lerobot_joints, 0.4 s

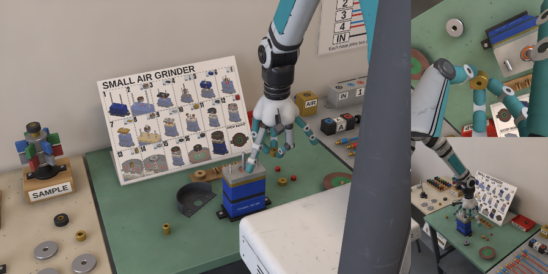R joints 6 28 119 0 33 -17, 515 -50 169, 1 0 -100, 99 17 1, 20, tips 0 -17 146, 100 -33 140, 11 14 146, -11 15 146, -99 -32 140. Torso joints 830. Base. Camera -272 417 775, 80 -29 -53, -37 -93 -5
{"j1.pos": 6.4, "j2.pos": 28.3, "j3.pos": 118.7, "j4.pos": 0.3, "j5.pos": 32.6, "j6.pos": -16.5, "grip.pos": 12, "thumb_x.pos": 0.0, "thumb_y.pos": -17.5, "thumb_z.pos": 145.7, "index_x.pos": 100.4, "index_y.pos": -32.5, "index_z.pos": 139.6, "middle_x.pos": 10.7, "middle_y.pos": 14.0, "middle_z.pos": 146.0, "ring_x.pos": -10.8, "ring_y.pos": 15.0, "ring_z.pos": 146.4, "little_x.pos": -98.5, "little_y.pos": -32.2, "little_z.pos": 140.3, "t1.pos": 830.0, "forward.pos": 0.0, "left.pos": 0.0, "turn_left.pos": 0.0}

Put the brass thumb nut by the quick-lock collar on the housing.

{"j1.pos": 1.1, "j2.pos": 26.2, "j3.pos": 117.4, "j4.pos": 0.2, "j5.pos": 36.2, "j6.pos": -0.7, "grip.pos": 3, "thumb_x.pos": 0.0, "thumb_y.pos": -5.8, "thumb_z.pos": 139.0, "index_x.pos": 100.3, "index_y.pos": -32.5, "index_z.pos": 140.1, "middle_x.pos": 4.8, "middle_y.pos": 6.0, "middle_z.pos": 141.1, "ring_x.pos": -4.7, "ring_y.pos": 5.9, "ring_z.pos": 141.2, "little_x.pos": -89.1, "little_y.pos": -28.7, "little_z.pos": 145.6, "t1.pos": 829.9, "forward.pos": -0.1, "left.pos": -0.2, "turn_left.pos": 0.0}
